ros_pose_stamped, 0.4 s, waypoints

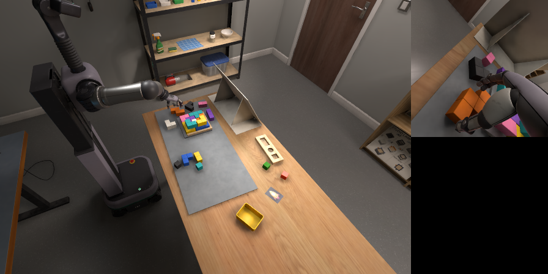R 488 -30 879, 0 0 -100, 98 -18 0, 69, tips 12 -2 105, 19 80 106, 6 80 106, -8 34 56. Base. Camera 248 -1102 1820, 26 60 -76, 91 -41 -1
pose: {position: {x: 0.4885, y: -0.0304, z: 0.8794}, orientation: {x: -0.768, y: -0.640, z: 0.001, w: 0.002}}
gripper: {position: 0.0693}
thumb: {thumb_x: 0.0122, thumb_y: -0.0021, thumb_z: 0.1046}
index: {index_x: 0.0195, index_y: 0.0796, index_z: 0.1057}
middle: {middle_x: 0.0059, middle_y: 0.0800, middle_z: 0.1056}
ring: {ring_x: -0.0082, ring_y: 0.0339, ring_z: 0.0555}
base: {forward: 0.0000, left: 0.0000, turn_left: 0.000}

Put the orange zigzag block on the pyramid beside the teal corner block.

pose: {position: {x: 0.4885, y: -0.0304, z: 0.8569}, orientation: {x: -0.768, y: -0.640, z: 0.001, w: 0.002}}
gripper: {position: 0.0694}
thumb: {thumb_x: 0.0122, thumb_y: -0.0020, thumb_z: 0.1047}
index: {index_x: 0.0194, index_y: 0.0798, index_z: 0.1056}
middle: {middle_x: 0.0058, middle_y: 0.0802, middle_z: 0.1057}
ring: {ring_x: -0.0082, ring_y: 0.0340, ring_z: 0.0550}
base: {forward: 0.0000, left: -0.0002, turn_left: 0.000}
